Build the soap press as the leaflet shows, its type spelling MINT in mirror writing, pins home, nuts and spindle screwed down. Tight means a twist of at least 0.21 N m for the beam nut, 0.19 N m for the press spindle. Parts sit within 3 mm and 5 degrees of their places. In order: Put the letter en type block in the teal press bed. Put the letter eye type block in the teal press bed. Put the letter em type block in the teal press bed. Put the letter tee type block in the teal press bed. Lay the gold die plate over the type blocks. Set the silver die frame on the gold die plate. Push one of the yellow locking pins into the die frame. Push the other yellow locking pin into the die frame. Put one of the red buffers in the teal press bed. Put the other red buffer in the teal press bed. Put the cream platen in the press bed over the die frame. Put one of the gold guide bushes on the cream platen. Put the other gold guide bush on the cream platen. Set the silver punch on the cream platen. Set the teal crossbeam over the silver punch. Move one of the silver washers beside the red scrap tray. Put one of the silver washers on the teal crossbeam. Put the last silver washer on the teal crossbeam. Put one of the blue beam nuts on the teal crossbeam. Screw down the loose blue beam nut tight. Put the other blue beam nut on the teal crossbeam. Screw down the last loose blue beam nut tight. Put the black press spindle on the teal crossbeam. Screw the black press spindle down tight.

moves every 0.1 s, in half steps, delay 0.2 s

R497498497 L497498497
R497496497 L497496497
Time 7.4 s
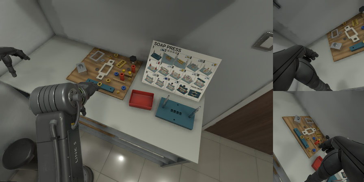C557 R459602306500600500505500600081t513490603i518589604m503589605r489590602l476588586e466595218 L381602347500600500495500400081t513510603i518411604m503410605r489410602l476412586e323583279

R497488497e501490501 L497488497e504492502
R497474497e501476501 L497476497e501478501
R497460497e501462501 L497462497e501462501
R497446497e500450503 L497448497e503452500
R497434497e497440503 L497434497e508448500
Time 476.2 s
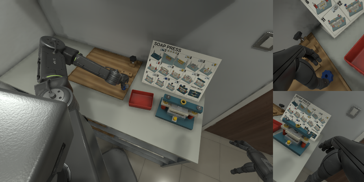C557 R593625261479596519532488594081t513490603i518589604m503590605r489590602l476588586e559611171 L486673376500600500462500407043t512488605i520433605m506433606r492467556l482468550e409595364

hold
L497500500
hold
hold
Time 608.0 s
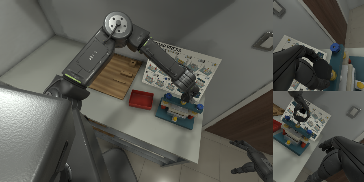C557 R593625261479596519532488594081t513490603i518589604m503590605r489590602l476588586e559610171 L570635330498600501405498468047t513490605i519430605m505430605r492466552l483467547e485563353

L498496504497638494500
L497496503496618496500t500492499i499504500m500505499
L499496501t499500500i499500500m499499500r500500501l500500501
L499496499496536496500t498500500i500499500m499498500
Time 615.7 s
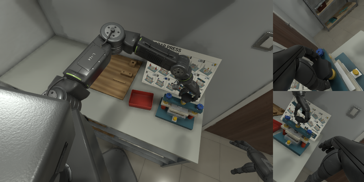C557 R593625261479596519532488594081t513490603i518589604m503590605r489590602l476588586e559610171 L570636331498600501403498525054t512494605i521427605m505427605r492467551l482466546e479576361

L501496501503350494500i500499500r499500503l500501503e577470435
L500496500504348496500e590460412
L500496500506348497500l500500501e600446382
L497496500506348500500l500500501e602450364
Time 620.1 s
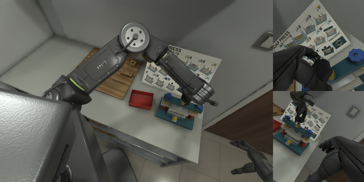C557 R593625261479596519532488594081t513490603i518589604m503590605r489590602l476588586e559610171 L570637330499600499481498402067t512500604i520421605m505421605r492466555l482468549e501561335

L496496501500574500500t500489500i500511500m500512500e465484544
L494498500500618500500t500499500i499501500m500501500e438494592
L494498497500640500500t500491500i499502500m500502499r500500499l500499499e421522628
L494498497500648500500t500484498i499505499m500504498r500500497l501500498e410542635
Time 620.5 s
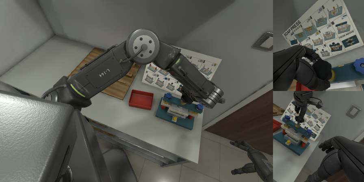C557 R594625261479596519532488594081t513490603i518589604m503590605r489590602l476588586e559611171 L570636331499600500494500400048t513492605i521432606m505431606r492466555l482468550e504558327

L496498498499650499500t500482498i499508499m500507498l501500498
L497498500499652499500i499510499m500509498l501500498
L497498500500652497500i499511499m500510498r500500498l500500498e420560587
L497498500499648496500r500500498l500500498
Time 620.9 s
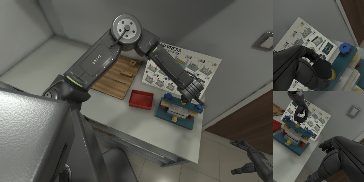C557 R593625261479596519532488594081t513490603i518589604m503590605r489590602l476588586e559610171 L570636330498600500427499431047t513490605i520431605m505430605r492466553l483467549e491561346

L499496501499642496500r500500498l500500498
L499496501497638494500e476602542
L499496501497642494500t501484498r500500498l500500498
L497496500496620496500t500491499i500505499m500504499r500500499l500500499
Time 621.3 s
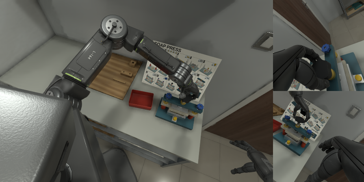C557 R593625261479596519532488594081t513490603i518589604m503590605r489590602l476588586e559610171 L570637330498600501400498504047t512490605i520431605m504431605r492466551l483467546e481570358

Lt500499500i500499500m500499500r500500501l500500501
L499496499497514497500t499500500i500498500m500498500
L497498500499448499500t499501500i500498500m500498500
L497498500501400499500t499501500i500498500m500497500e483428497
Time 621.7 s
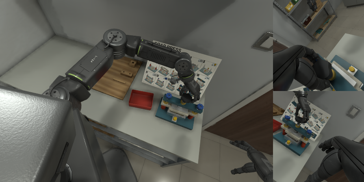C557 R593625261479596519532488594081t513490603i518589604m503590605r489590602l476588586e559610171 L570636330500600501423499563048t513492605i520431605m504431605r492466550l482467545e481584361

L496500498499376499500t500502500i500497500m500497500e495422489
L496498496500366497500t500508500i500491500m500492500r500500502l500500501e508438482
L497498497499360496500r500500503
L500496500502354496500i500495500m501495500l500500501
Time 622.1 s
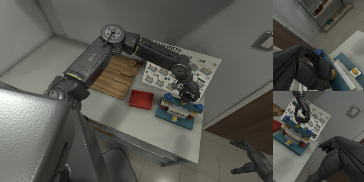C557 R593625261479596519532488594081t513490603i518589604m503590605r489590602l476588586e559610171 L570637331499600501405498530053t512493605i520428605m504428605r492466551l482467546e479577361

L503494500503350494500t501502500l500500501e576470438
L503494500504348496500i500501500r500500502l500500501e590460417
L500496497506348497500l500500501e600442388
L499496499504348499500l500500501e601442368
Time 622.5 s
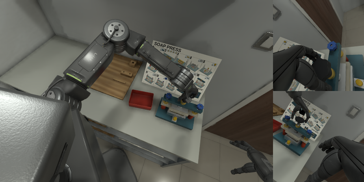C557 R593625261479596519532488594081t513490603i518589604m503590605r489590602l476588586e559611171 L570637330498600499410498457068t512501605i520420605m505421605r492466554l482467548e485571356

L497496500506348500500l500500502e598452351
L496494501506362500500t500498500i500504500m500504500e586462349
L497492500506406500500t500492500i500510500m500510500
L497490497503464500500t500490500i500512500m500512500e526480437
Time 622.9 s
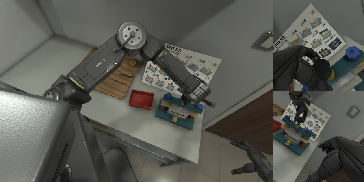C557 R593625261479596519532488594081t513490603i518589604m503590605r489590602l476588586e559610171 L570637330499600499469498405067t513501605i520421605m505421605r492467556l482467549e499563339

L496494498500536500500t500490500i500512500m500512500e486478502
L494496500500592500500t500491499i500501500m500504500e455488565
L494498500500628500500t500501500m500501500e430502606
L496498496500644500500t499494500i499503500m500502499r500500499l500500499e415534634
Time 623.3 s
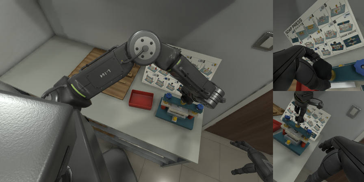C557 R594625261479596519532488594081t513490603i518589604m503590605r489590602l476588586e559610171 L570637330499600500502500400049t513492605i520431605m505431606r492467556l482467550e505558326

L497498497499650499500t498488499i499508499m500506498r500500497l501500498
L496496498499652499500t499484498i499510499m500509498
L496496498500654497500r500500497l501500498e411558601
L494498500500652497500t500484498i499510499m500510498l501500498
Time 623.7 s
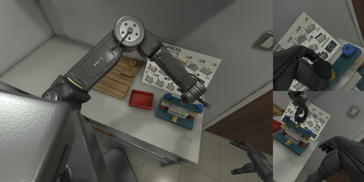C557 R593625261479596519532488594081t513490603i518589604m503590605r489590602l476588586e559610171 L570637330498600500436499423048t513491605i520431605m505430605r492467554l482467549e494560344

L496498501499646496500r500500498l500500498
L496496501499640496500r500500498l500500498e463584549
L497496503497640494500t501485498r499500498l500500498
L497496503497638494500t501488499i500508500m500508499r500500498
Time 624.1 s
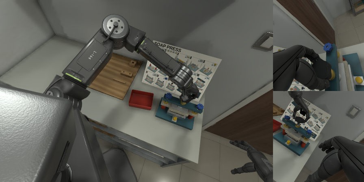C557 R593625261479596519532488594081t513490603i518589604m503590605r489590602l476588586e559610171 L570637330497600501400498493046t512490605i520431605m505431605r492467551l483467547e482568357

L499496501494606494500t500495500i500503500m500503500r500499500l500500501
L499496499496562496500t499500500i500499500m500499500r500500501
Lt499501500i499499500m500498500
L497498500499506499500t499501500i500498500m500497500
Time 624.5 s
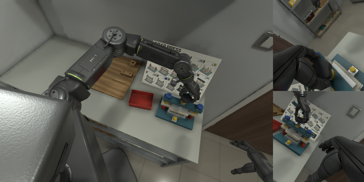C557 R593625261479596519532488594081t513490603i518589604m503590605r489590602l476588586e559610171 L570637330499600502419498559047t514491605i520431606m505431605r492467549l482467545e481582361

Lt499501500i500497500m500497500
Lt499504500i500495500m500495500r500500501
Lt499508500i500492500m500493500r500500503l500500501
Lt499506500
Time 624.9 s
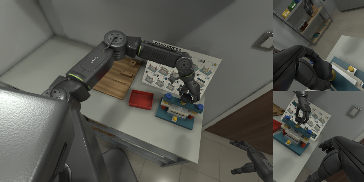C557 R593625261479596519532488594081t513490603i518589604m503590605r489590602l476588586e559610171 L570637330501600500426500567052t513494605i520429606m505428605r492467551l482467546e481585361

Lr500499503l500500501
L496498498500502500500r500500502l500500501
L496498498500504500500l500500501
L496498498500482500500t501500500r500500501l500500501
